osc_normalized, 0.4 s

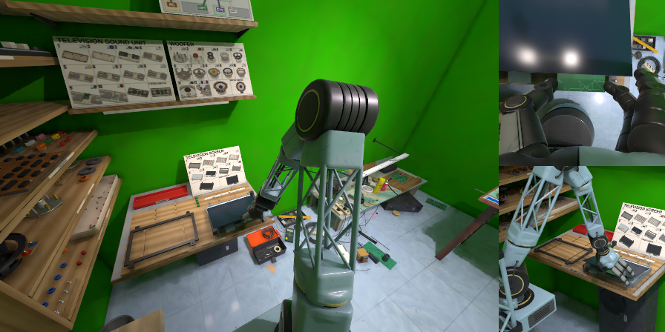R 598 -118 88, 44 -2 -90, 0 -100 2, 83, tips 0 -56 176, 30 99 175, 0 51 178, -30 100 174. Base. Camera 22 167 838, 77 -34 -54, -40 -91 0

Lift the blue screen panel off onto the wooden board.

[0.022, 0.002, 0.101, 0.005, 0.113, 0.002, 0.10, 0.000, 0.000, 0.000, 0.000, -0.021, 0.006, 0.000, 0.000, 0.000, 0.000, -0.007, 0.003, 0.000, 0.000, 0.000]
